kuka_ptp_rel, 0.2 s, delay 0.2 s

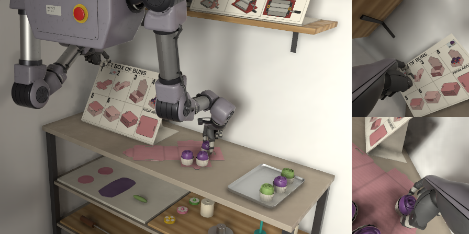R joints 8 0 74 26 -53 -45, 494 -209 32, 0 0 -100, 82 57 0, 29, tips 15 14 124, 23 74 125, 5 44 69, -12 41 61, -27 39 55. L joints -15 -2 135 -1 -67 -2, 417 265 288, 27 0 -96, -96 0 -27, 0, tips 33 -78 95, 26 -110 122, 5 -40 63, -11 -38 58, -27 -36 55. Torso joints 680. Base. Camera -981 -759 764, 84 40 -36, 44 -89 4

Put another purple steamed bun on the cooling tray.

R: PTP_REL {A1 -1.78, A2 5.70, A3 2.81, A4 5.64, A5 -1.16, A6 0.09}
R: GRIP(14.4)
